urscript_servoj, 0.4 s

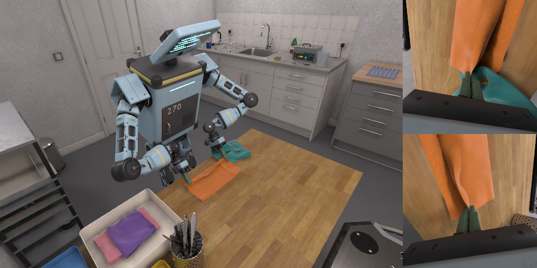R joints 58 37 -114 128 -9 -93 21, 278 -148 781, 63 -3 -78, 77 -4 63, 2. L joints 71 34 -125 129 -4 -90 26, 293 141 792, 63 -3 -77, -77 4 -63, 2. Torso joints 493. Base. Camera 957 -693 1651, -60 59 -54, 72 70 -4
servoj([1.0089, 0.6511, -1.9864, 2.2325, -0.1515, -1.6222, 0.3655]) # right
rq_move(250) # right
servoj([1.2317, 0.5923, -2.1744, 2.2488, -0.0642, -1.5663, 0.4522]) # left
rq_move(250) # left
set_torso([0.493])
set_base([0.000, 0.000, 0.0000])

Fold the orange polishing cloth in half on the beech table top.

servoj([1.0144, 0.6502, -1.9564, 2.2213, -0.0553, -1.5825, 0.3450]) # right
rq_move(251) # right
servoj([1.2384, 0.5823, -2.1405, 2.2435, 0.0371, -1.5321, 0.4280]) # left
rq_move(255) # left
